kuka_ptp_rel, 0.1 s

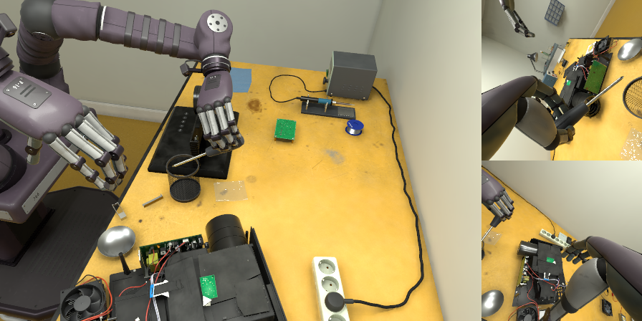R joints 5 -4 9 91 -21 58 3, 533 -361 1129, 0 0 -100, 100 0 0, 114, tips 15 -24 137, 21 109 141, 4 109 141, -13 110 136, -28 111 118. L joints -55 64 -76 83 -80 -81 46, 700 -96 981, 40 -27 -88, 12 96 -24, 22, tips 16 -23 139, 21 -61 141, 4 -60 141, -13 -57 136, -28 -58 121. Torso joints 380. Camera 823 -684 1493, -11 72 -69, 98 17 3

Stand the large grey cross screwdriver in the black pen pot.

L: PTP_REL {A1 -2.46, A2 -0.60, A3 -1.40, A4 3.42, A5 1.28, A6 -0.10, A7 -5.17}
L: GRIP(7.3)
